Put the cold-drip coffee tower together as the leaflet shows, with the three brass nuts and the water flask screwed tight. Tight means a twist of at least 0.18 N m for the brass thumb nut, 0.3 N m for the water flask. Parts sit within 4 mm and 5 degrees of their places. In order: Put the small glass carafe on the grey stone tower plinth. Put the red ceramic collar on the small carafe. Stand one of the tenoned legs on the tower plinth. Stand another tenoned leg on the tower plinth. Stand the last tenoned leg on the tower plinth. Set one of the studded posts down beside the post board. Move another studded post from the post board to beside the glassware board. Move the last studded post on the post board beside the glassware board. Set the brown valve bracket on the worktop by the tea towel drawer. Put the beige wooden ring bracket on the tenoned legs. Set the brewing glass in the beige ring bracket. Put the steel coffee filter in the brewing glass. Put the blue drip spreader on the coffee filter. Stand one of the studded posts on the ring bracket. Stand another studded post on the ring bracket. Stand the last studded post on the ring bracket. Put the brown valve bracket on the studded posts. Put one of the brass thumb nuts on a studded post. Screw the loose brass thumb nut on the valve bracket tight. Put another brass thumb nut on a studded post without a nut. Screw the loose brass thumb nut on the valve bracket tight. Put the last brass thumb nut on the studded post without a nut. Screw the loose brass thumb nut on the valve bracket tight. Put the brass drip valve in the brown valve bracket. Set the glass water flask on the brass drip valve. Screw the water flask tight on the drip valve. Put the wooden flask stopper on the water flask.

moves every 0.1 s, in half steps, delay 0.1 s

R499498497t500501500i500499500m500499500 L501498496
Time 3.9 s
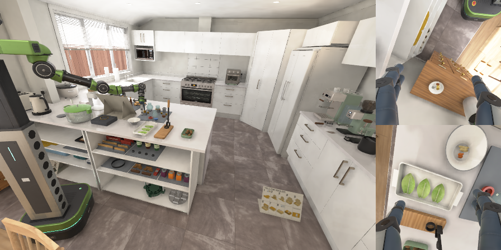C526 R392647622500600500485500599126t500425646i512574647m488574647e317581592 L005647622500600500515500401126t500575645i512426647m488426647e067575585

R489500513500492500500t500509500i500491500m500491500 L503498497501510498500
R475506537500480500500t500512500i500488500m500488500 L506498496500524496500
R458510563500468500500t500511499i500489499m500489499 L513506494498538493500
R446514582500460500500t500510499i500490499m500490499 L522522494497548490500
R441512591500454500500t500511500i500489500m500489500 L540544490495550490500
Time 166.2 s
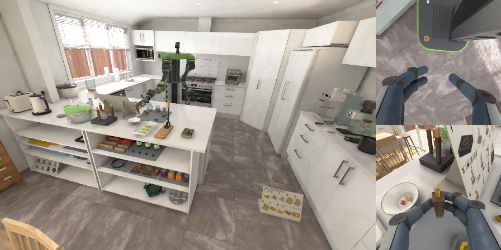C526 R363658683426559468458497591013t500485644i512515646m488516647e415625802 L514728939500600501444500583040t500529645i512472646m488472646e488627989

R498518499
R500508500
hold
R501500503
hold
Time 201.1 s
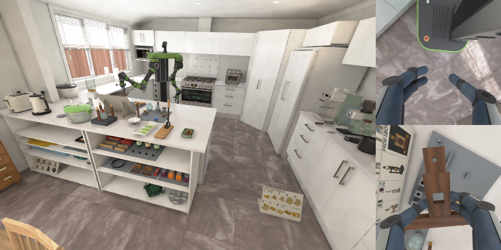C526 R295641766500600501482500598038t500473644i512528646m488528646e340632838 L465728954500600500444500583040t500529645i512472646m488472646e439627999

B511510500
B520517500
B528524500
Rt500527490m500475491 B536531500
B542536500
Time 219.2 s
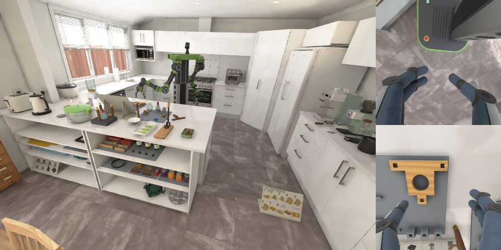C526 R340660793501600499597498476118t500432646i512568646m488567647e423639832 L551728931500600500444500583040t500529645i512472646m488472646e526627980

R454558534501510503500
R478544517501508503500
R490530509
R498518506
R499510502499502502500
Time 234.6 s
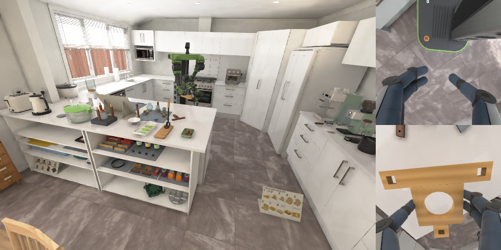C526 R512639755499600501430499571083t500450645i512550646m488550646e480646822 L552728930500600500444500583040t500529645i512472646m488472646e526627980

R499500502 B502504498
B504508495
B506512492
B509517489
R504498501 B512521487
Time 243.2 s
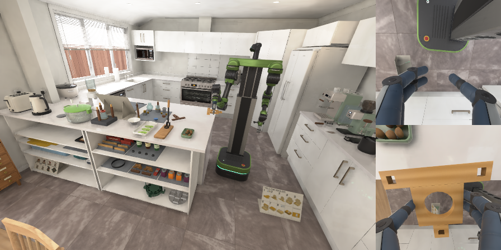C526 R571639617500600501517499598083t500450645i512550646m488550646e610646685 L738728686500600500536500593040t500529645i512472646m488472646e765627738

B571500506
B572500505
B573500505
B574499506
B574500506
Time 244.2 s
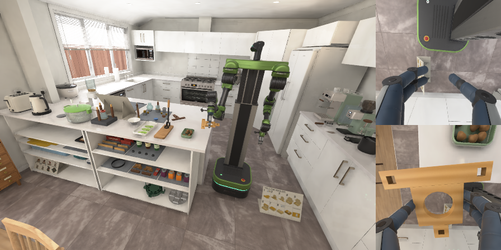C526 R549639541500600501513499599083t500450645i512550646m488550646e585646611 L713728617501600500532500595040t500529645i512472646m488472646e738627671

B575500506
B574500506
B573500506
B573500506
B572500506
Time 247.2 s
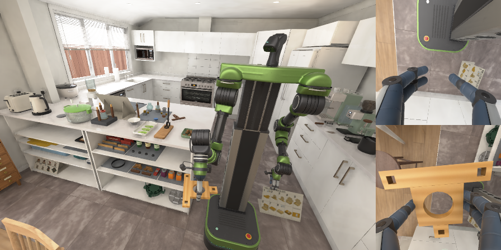C526 R512639371500600501504499600083t500450645i512550646m488550646e541646442 L668728462500600500523500597040t500529645i512472646m488472646e687627516

B511500501
B507500500
B503500500
hold
hold
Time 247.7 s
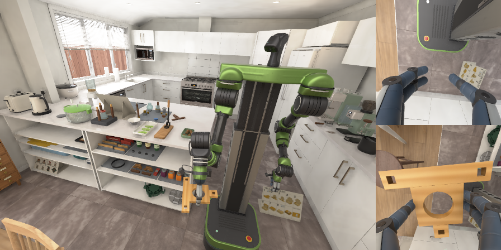C526 R512639367500600501504499600083t500450645i512550646m488550646e540646437 L667728458500600500523500597040t500529645i512472646m488472646e686627511

hold
hold
hold
B501500499
B504498496
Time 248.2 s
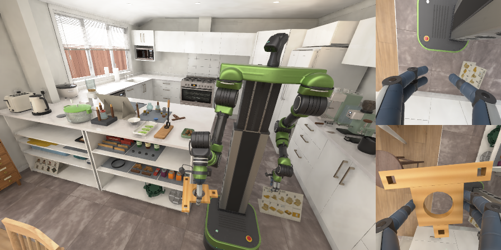C526 R512639367500600501504499600083t500450645i512550646m488550646e540646437 L667728458500600500523500597040t500529645i512472646m488472646e686627511

B509496491
B514493486
B518491480
B523489475
B527487471
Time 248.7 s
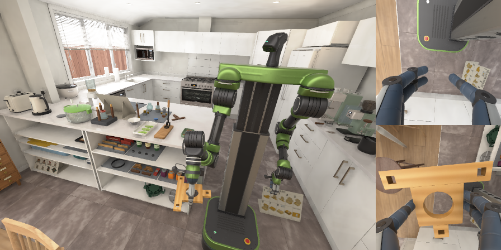C526 R503639367500600501509499600083t500450645i512550646m488550646e534646436 L662728451500600500527500596040t500529645i512472646m488472646e683627504

B531484467
B535482462
B540480457
B543478453
B547476449
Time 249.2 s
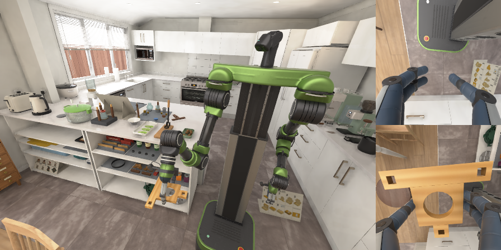C526 R476639369500600501522499598083t500450645i512550646m488550646e517646432 L645728430500600500540500592040t500529645i512472646m488472646e674627482

B550474445
B553472442
B556470439
B559468436
B561467433
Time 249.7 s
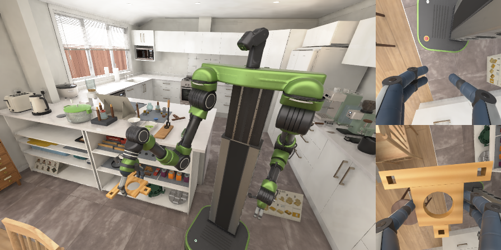C526 R435639377500600501541499591083t500450645i512550646m488550646e490646431 L613728403500600500558500582040t500529645i512472646m488472646e653627449

B563466431
B565465429
B566463427
B567463426
B568462425
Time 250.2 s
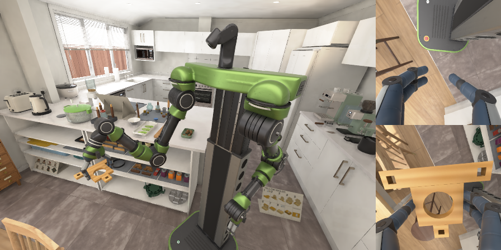C526 R388639400500600501563499578083t500450645i512550646m488550646e455646438 L567728380500600500576500565040t500529645i512472646m488472646e617627415

B569462424
B570462423
B570462423
B569462424
B568462425
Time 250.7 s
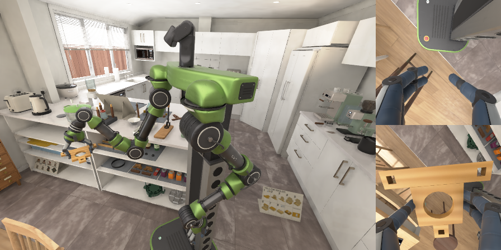C526 R345639436501600501581499558083t500450645i512550646m488550646e421646455 L513728369500600500591500541040t500529645i512472646m488472646e571627389

B568463425
B567463426
B565465428
B563466431
B561467433
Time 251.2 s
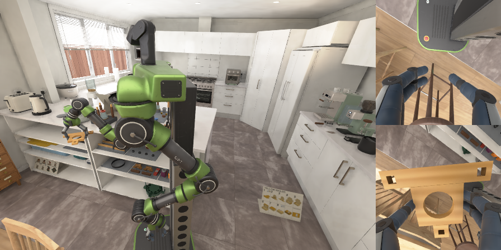C526 R316639482501600501594499535083t500450645i512550646m488550646e393646480 L459728373501600500599500516040t500529645i512472646m488472646e520627376

B559468435
B557470438
B554472441
B551473445
B547475448
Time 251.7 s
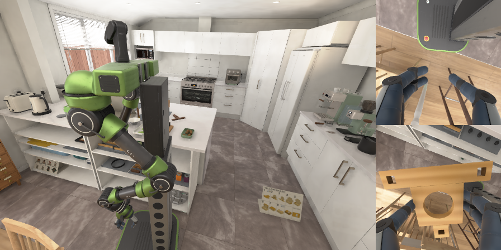C526 R300639525501600500599499513083t500450645i512550646m488550646e375646507 L416728387500600500600500494040t500529645i512472646m488472646e475627377

B544477452
B540479456
B537481461
B532484465
B528486470
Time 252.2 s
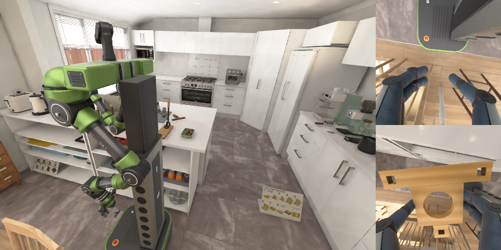C526 R295639558501600500600499497083t500450645i512550646m488550646e366646529 L388728403500600499598500478040t500529645i512472646m488472646e443627384

B524489475
B520491480
B514493484
B510495489
B505498494
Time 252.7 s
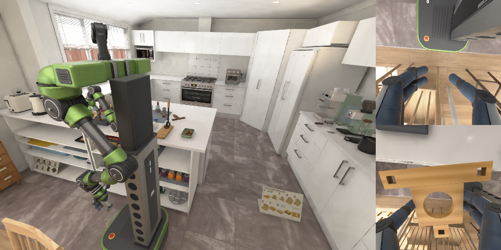C526 R295639574501600500599499489083t500450645i512550646m488550646e363646540 L375728412500600499596499470040t500529645i512472646m488472646e427627389

hold
hold
hold
hold
hold
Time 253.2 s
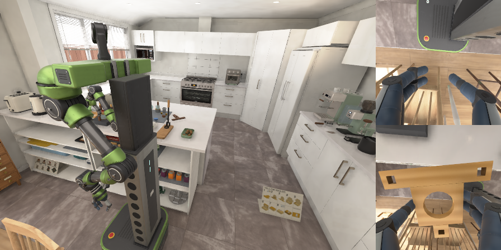C526 R295639574501600500599499488083t500450645i512550646m488550646e363646541 L374728412500600500595500470040t500529645i512472646m488472646e425627390

hold
hold
hold
hold
B504498495
B515492484
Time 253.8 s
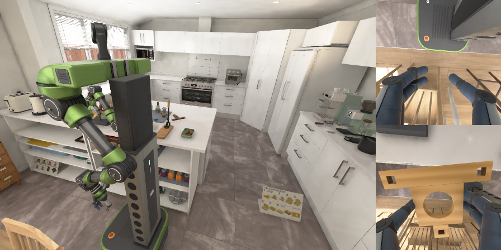C526 R295639575501600500599499488083t500450645i512550646m488550646e362646541 L374728412500600500595500470040t500529645i512472646m488472646e425627390

B529484469
B541477456
B548472447
B551471445
B548473448
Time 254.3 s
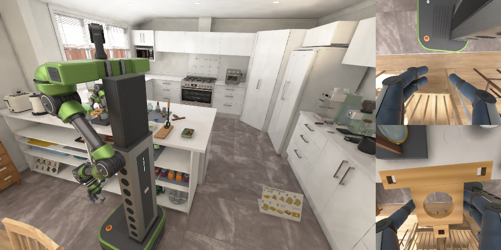C526 R297639598501600500597499477083t500450645i512550646m488550646e360646558 L357728428500600500591500459040t500529645i512472646m488472646e405627400

B540478456
B527484469
B513493485
hold
hold
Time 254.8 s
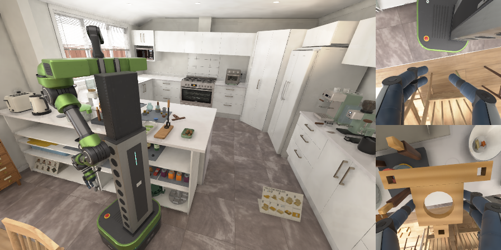C526 R303640628501600499593499464083t500450645i512550646m488550646e361646578 L339728451500600499585499447040t500529645i512472646m488472646e383627415

hold
hold
hold
hold
hold
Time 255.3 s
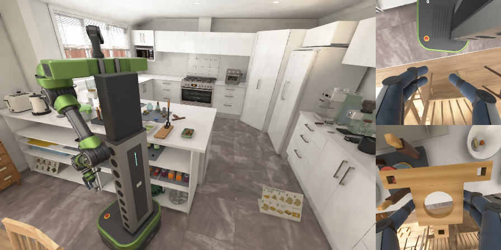C526 R303639626501600500593499464083t500450645i512550646m488550646e360646577 L339728449500600500585500447040t500529645i512472646m488472646e383627415

hold
hold
hold
hold
hold
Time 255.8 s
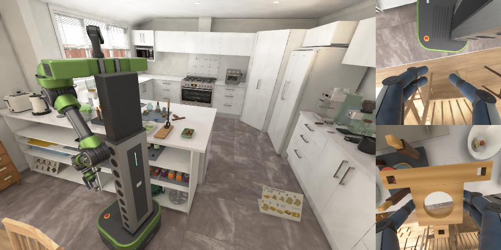C526 R303639626501600500593499464083t500450645i512550646m488550646e360646578 L339728450500600500585500447040t500529645i512472646m488472646e383627415

R483488517500494500500
R463478533500490500500
R441466552500486500500
R427464566500486500500
R419466575
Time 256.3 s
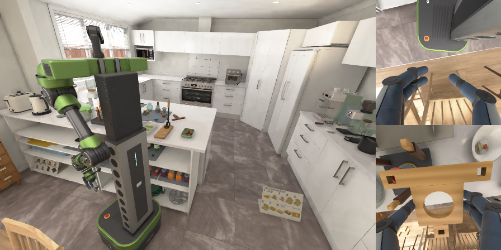C526 R299637630501600500595499468083t500450645i512550646m488550646e356643582 L339728450500600500585500447040t500529645i512472646m488472646e383627415

R416474583501494503500
R416484581
R423496575
R439510557
R459518538
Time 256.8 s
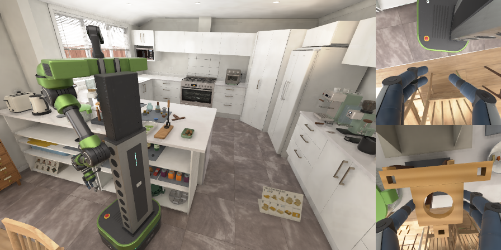C526 R283633646501600499596499472083t500450645i512550646m488550646e345631593 L339728450500600499585500447040t500529645i512472646m488472646e383627415

R477520521
R489516511502498501500
R496510505
R497506503
hold
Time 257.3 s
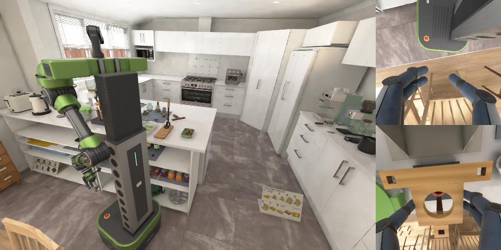C526 R277636651501600500596499473083t500450645i512550646m488550646e343629595 L339728450500600499585500447040t500529645i512472646m488472646e383627415

hold
hold
hold
R503508497502502501500
R503518497504502501500
R504524495
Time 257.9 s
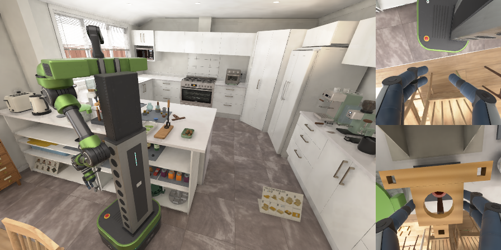C526 R277637652501600500596499473083t500450645i512550646m488550646e343629595 L339728450500600499585500447040t500529645i512472646m488472646e383627415

R501524496
hold
hold
R501502498
hold
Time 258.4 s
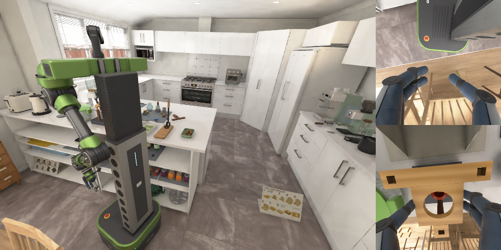C526 R277641651500600501596500472083t500450645i512550646m488550646e345631593 L339728450500600499585500447040t500529645i512472646m488472646e383627415

hold
hold
R501510498
R501520498
R501530498
R501528498
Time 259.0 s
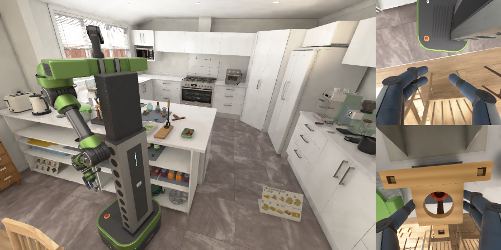C526 R277643652500600501596500472083t500450645i512550646m488550646e345631593 L339728450500600499585500447040t500529645i512472646m488472646e383627415

R501524498
R503520499
hold
hold
hold
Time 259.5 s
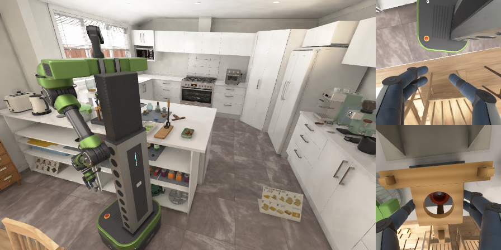C526 R277648652500600501596500472083t500450645i512550646m488550646e346633592 L339728450500600499585500447040t500529645i512472646m488472646e383627415

Rt500528498i500478498m500478498
Rt500510500i500492500m500492500
Rt500499500i500501500m500501500
Rt500498500i500502500m500502500
Rt500497500i500503500m500503500
Rt500496500i500503500m500503500
Rt500488500i500510500m500510500
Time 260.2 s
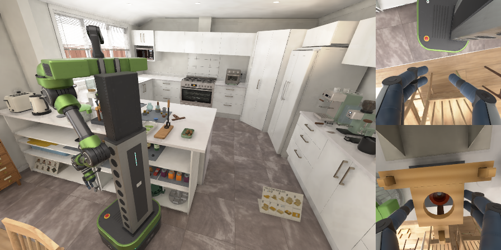C526 R277648652501600501596500472090t500446645i512554646m488554646e346633592 L339728450500600499585500447040t500529645i512472646m488472646e383627415

R501498498t500488500i500511500m500511500
Ri500508500m500508500
hold
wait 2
R503494499t500505500i500495500m500495500
R503466499t500513500i500487500m500487500
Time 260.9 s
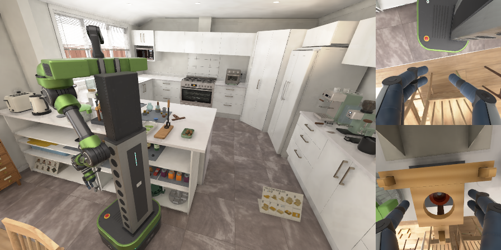C526 R277648652500600501596500472114t500434645i512565646m488565646e346633592 L339728450500600499585500447040t500529645i512472646m488472646e383627415

R505434498t500513500i500487500m500487500
R516398504501504498500t500504501i500497501m500497501
R532378511503508497500t500515501i500488501m500488501
R554374526503512497500t500506500i500496500m500495500
R575382538506514496500t500516499i500487500m500487500
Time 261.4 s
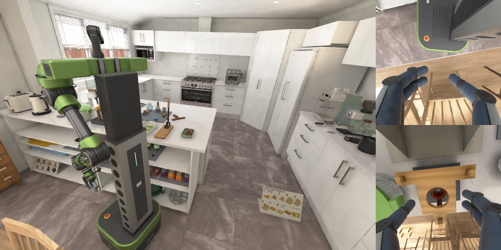C526 R278636652501600502596500471087t500448646i512552647m488552647e344629595 L339728450500600499585500447040t500529645i512472646m488472646e383627415

R594398550506518496500t500496499i500502499m500502499
R608414560506518496500m500504500
R617434568504520495500t500492500
R624450573504518495500
R627466576504518495500i500501500
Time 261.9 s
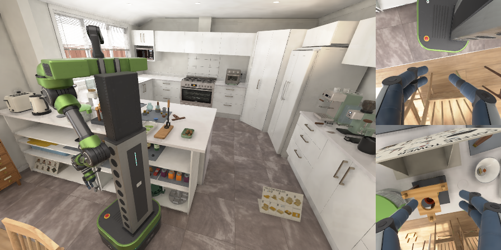C526 R296617662503600505592499461081t500451645i512548646m488548647e346623605 L339728450500600499585500447040t500529645i512472646m488472646e383627415

R629476577504518495500
R629486577504518495500
R627494576504518495500
R627504576504516495500
R627512576504516495500
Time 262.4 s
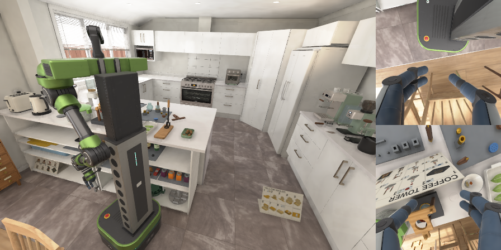C526 R320612677507600507586498450082t500450646i512549646m488549647e357621614 L339728450500600499585500447040t500529645i512472646m488472646e383627415

R628522574504516495500
R627532571504516495500
R624536573504514495500
R623538574505514498500
R622540578505512498500
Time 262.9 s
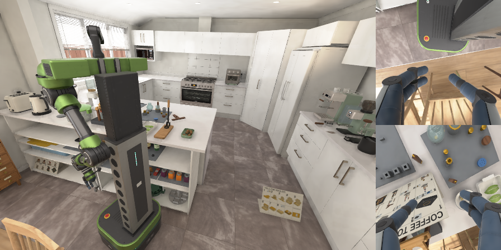C526 R345617692511599508580496441082t500450646i512549646m488549647e369621618 L339728450500600499585500447040t500529645i512472646m488472646e383627415

R622542578505512498500
R620548577503512497500
R621552576503512497500
R620558573505512498500
R618562570505512498500
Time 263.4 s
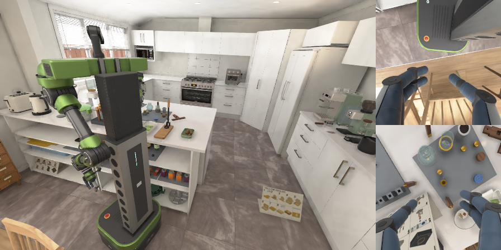C526 R369626708513599509575496434082t500450646i512549646m488549647e381620621 L339728450500600499585500447040t500529645i512472646m488472646e383627415

R614564571505512498500
R612566570506512496500
R610570569508512497500
R609574567508510497500
R604576563510510497500
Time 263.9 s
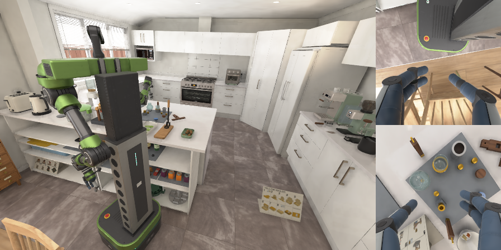C526 R391639722515598510570497428082t500450646i512549646m488549647e391616624 L339728450500600499585500447040t500529645i512472646m488472646e383627415

R598576558510510497500
R577568545510510495500
R554554532510510495500
R531538519509508495500
R519522512
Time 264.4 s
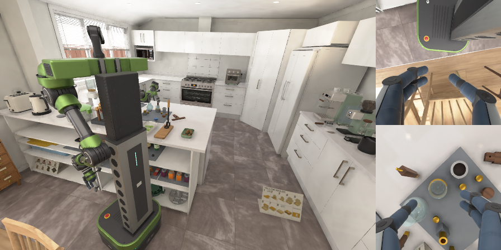C526 R409653733518597514564499424082t500450646i512549646m488549647e399611627 L340728450500600499585500447040t500529645i512472646m488472646e383627415

R511512504
R506506502503502499500
hold
R500502500
hold
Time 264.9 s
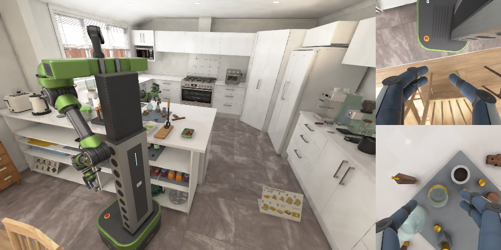C526 R412657735520597516562500422082t500450646i512549646m488549647e399611627 L339728450500600499585500447040t500529645i512472646m488472646e383627415

hold
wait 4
R500496496
hold
hold
hold
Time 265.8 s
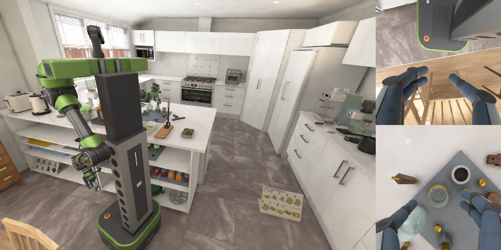C526 R412657735520597516562500422082t500450646i512549646m488549647e399611627 L339728450500600499585500447040t500529645i512472646m488472646e383627415

R497520497
R495542496
R495562496
R495568496
R497562497503498499500
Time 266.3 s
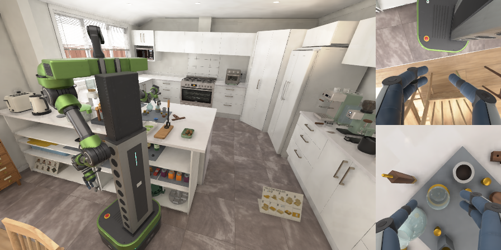C526 R411663735520597516562500422082t500450646i512549646m488549647e399612627 L339728450500600499585500447040t500529645i512472646m488472646e383627415

R497552497
R499532497
R500516496500500500500
hold
Rt500504500i500495500m500497500
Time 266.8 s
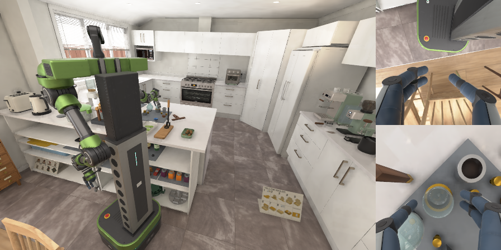C526 R411671735520596517563500422082t500450646i512549646m488549647e399613626 L339728450500600499585500447040t500529645i512472646m488472646e383627415

Rt500505500i500494500m500496500
Rt500505500m500496500
Rt500505500i500495500m500496500
Rt500505500i500495500m500496500
Rt500505500i500495500m500495500
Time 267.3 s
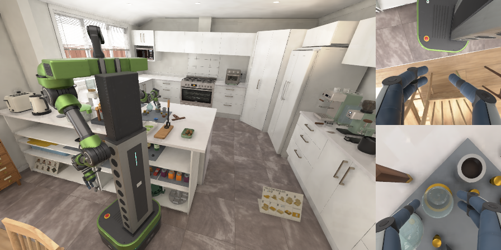C526 R411672735520597516563500422070t500456646i512542646m488544647e399613626 L339728450500600499585500447040t500529645i512472646m488472646e383627415

Rt500505500i500495500m500495500
Rt500505500i500495500m500495500
Rt500505500i500495500m500495500
Rt500505500i500495500m500495500
Rt500505500i500495500m500495500
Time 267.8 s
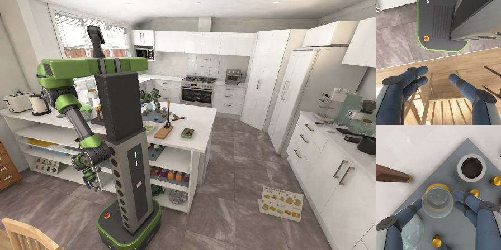C526 R411672735520597516563500422056t500463646i512535646m488537647e399613626 L339728450500600499585500447040t500529645i512472646m488472646e383627415

Rt500499500i500495500m500495500
Rt500498500i500499500m500495500
Ri500501500m500494500
Ri500501500m500494500
Rm500498500
Rt500513498i500491499m500491498
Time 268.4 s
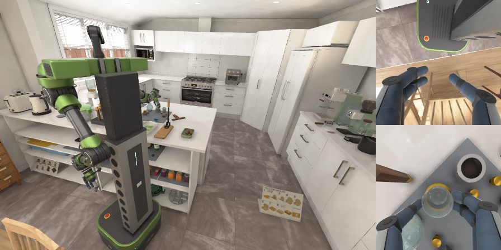C526 R411672735520597516563500422051t500463646i512533646m488529647e399613626 L339728450500600499585500447040t500529645i512472646m488472646e383627415

Rt500525493i500481496m500483495
R499496497t500533488i500475493m500475491
R501480498m500474491
R501462498t500531489i500474492m500472491
R503442499
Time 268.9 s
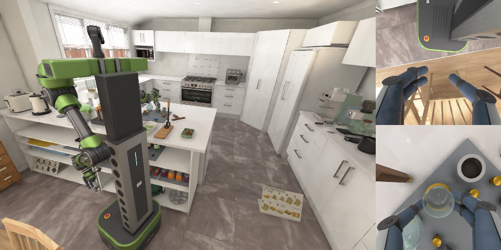C526 R411671735520597516563500422045t500468644i512531646m488529647e399613626 L339728450500600499585500447040t500529645i512472646m488472646e383627415

R503432499
R503432497
R501440496
R501458496
hold
